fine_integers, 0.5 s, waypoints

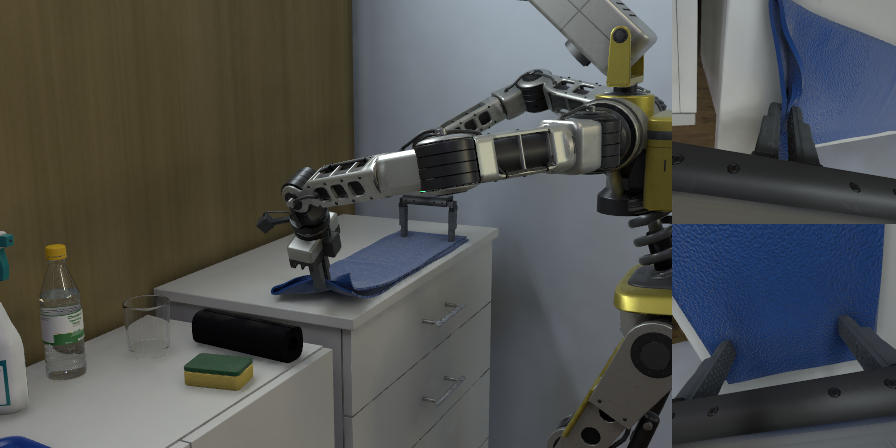R 514 -207 869, 0 0 -100, 100 0 0, 110. L 498 329 899, 12 -46 -88, 0 -89 46, 10. Camera -259 1643 1331, 47 -86 -21, -88 -48 -2
51428,-20692,86897,-22243,-22181,-51,10994,49812,32932,89855,26543,364,1627,978

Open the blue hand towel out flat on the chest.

51373,-20763,86759,-22228,-22191,-15,11000,49849,33858,89660,26543,364,1627,3484
